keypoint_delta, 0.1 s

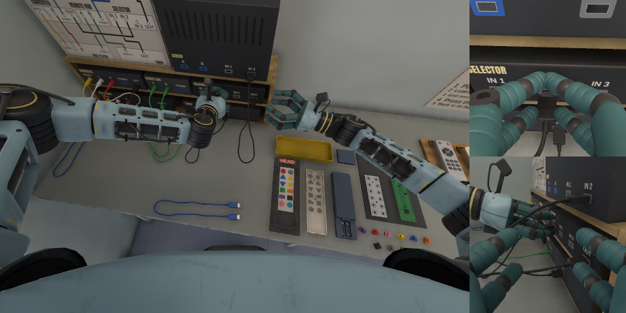R 114 422 414, -91 -3 41, 41 0 91, 49, tips 19 -33 131, 19 33 131, -19 33 131, -19 -33 131. L -58 450 487, 12 36 93, 99 0 -13, 0, tips 19 2 129, 19 -7 130, -19 -16 131, -19 14 130. Base. Head 0 60. Camera 1415, 0 87 49, 100 0 0

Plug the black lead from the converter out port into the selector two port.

R500500500498500496501500504t500500500i500500500m500500500r500500500 L501500502501501500501501500t500479486i500532477m500535479r500468480 B500500500
